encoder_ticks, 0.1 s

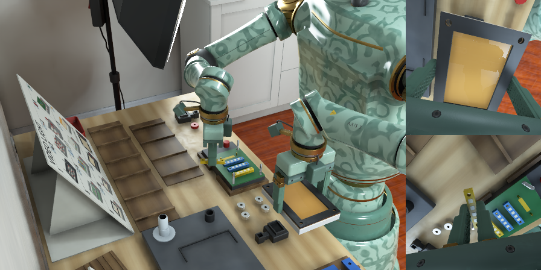R joints 72 18 -66 106 118 -140 -23, 455 -46 96, 2 0 -100, -44 -90 -1, 11. L joints 117 57 -108 136 121 -97 18, 378 219 149, 0 0 -100, -100 -3 0, 99. Torso joints 237. Base. Camera 869 811 825, -34 -75 -57, -91 42 -1
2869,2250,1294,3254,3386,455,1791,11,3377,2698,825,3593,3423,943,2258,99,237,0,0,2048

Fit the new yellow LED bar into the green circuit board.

2860,2332,1278,3388,3433,451,1703,8,3379,2697,825,3594,3425,942,2259,87,236,0,0,2048
